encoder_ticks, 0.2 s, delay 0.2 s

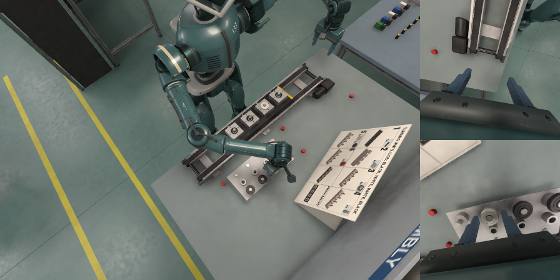R joints 79 19 -83 60 -101 88 41, 584 -130 975, 0 0 -100, 0 -100 0, 49. L joints 113 96 -106 121 -89 96 -65, 320 430 1071, 0 0 -100, -100 0 0, 80. Torso joints 479. Base. Camera 682 -409 1943, -37 15 -92, 62 77 -13
2945,2263,1106,2732,899,3047,2514,49,3332,3137,837,3420,1039,3145,1311,80,479,0,0,2048

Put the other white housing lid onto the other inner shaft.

2944,2263,1105,2733,898,3046,2515,26,3332,3137,837,3420,1039,3145,1311,80,479,0,0,2048
